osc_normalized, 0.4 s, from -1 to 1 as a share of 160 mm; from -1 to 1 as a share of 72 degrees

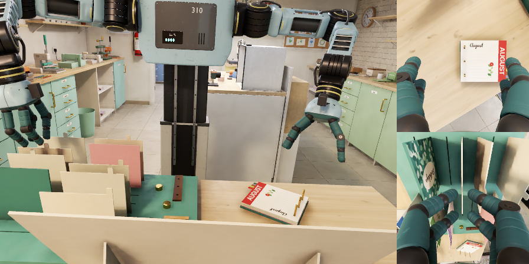R 464 -332 200, -5 18 -98, -100 0 5, 12, tips 19 -14 131, 19 14 131, -19 14 131, -19 -14 131. L 426 347 180, 36 -23 -91, -54 -84 0, 112, tips 18 66 131, 19 -66 131, -19 -66 131, -19 66 131. Base. Camera 1062 40 441, -94 2 -33, 0 100 4

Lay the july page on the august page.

[-0.008, -0.004, -0.030, 0.000, 0.000, 0.000, 0.78, 0.000, 0.000, 0.000, 0.000, 0.000, 0.000, 0.000, 0.000, 0.000, 0.000, 0.000, 0.000, 0.000, 0.000, 0.000, 0.000, 0.000, 0.000, -1.00, 0.000, 0.000, 0.000, 0.000, 0.000, 0.000, 0.000, 0.000, 0.000, 0.000, 0.000, 0.000, 0.000, 0.000, 0.000]
